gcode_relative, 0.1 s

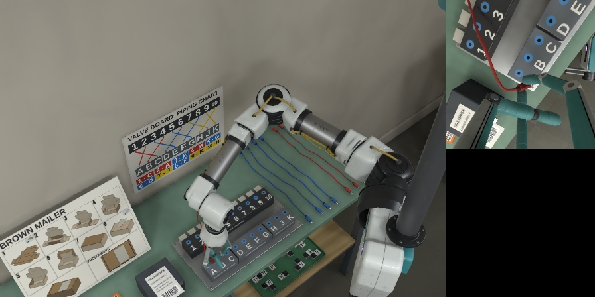R 489 -21 109, 12 -1 -99, -83 54 -10, 39, tips 0 53 154, 14 1 200, -7 7 200. Base. Camera 153 752 1565, 23 -63 -74, -95 -32 -2

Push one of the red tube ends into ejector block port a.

G91 G1 X-2.6 Y0.7 Z0.9 A-3.2 B-5.0 C-0.3 S23.4
